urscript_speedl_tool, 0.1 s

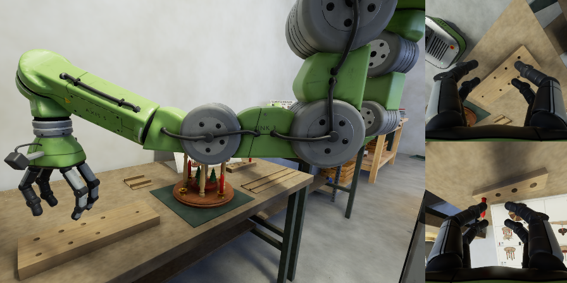R 223 279 1090, -21 83 52, -93 -1 -37, 30, tips 18 -23 146, 18 23 147, -18 23 146, -18 -23 146. L -292 239 393, 0 100 0, -100 0 9, 63, tips 19 39 146, 18 -39 147, -18 -39 147, -18 38 146. Base. Camera 1160, 1 22 97, 100 -5 0

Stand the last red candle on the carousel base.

speedl(in_tool([-0.034, -0.039, 0.084, 0.52, -0.03, 0.71]), a=5) # right
rq_move(195) # right
set_thumb([0.000, 0.000, 0.000]) # right
set_index([0.000, 0.000, 0.000]) # right
set_middle([0.000, 0.000, 0.000]) # right
set_ring([0.000, 0.000, 0.000]) # right
speedl(in_tool([0.000, 0.000, 0.000, 0.00, 0.00, 0.00]), a=5) # left
rq_move(129) # left
set_thumb([0.000, 0.000, 0.000]) # left
set_index([0.000, 0.000, 0.000]) # left
set_middle([0.000, 0.000, 0.000]) # left
set_ring([0.000, 0.000, 0.000]) # left
set_base([0.000, 0.000, 0.00])
